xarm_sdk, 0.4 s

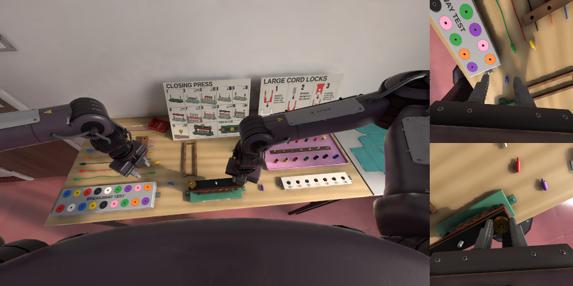R 325 -102 123, 0 0 -100, -36 -93 0, 28. L 366 274 157, 0 -1 -100, 90 -43 0, 42. Base. Head -2 56. Camera 126 0 691, 55 -2 -83, -3 -100 0
right.set_servo_cartesian([325.3, -101.5, 122.9, -179.9, 0.1, -20.9])
right.set_gripper_position(215)
left.set_servo_cartesian([365.6, 274.1, 156.6, 179.9, 0.3, 64.7])
left.set_gripper_position(327)
base.move(0.0, 0.0, 0.0)
head.move(-1.6, 56.2)

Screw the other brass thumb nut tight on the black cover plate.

right.set_servo_cartesian([324.8, -102.1, 122.5, -179.9, 0.2, -18.7])
right.set_gripper_position(0)
left.set_servo_cartesian([365.8, 273.7, 156.7, 180.0, 0.2, 64.7])
base.move(0.1, -0.1, 0.0)
head.move(-1.7, 56.2)
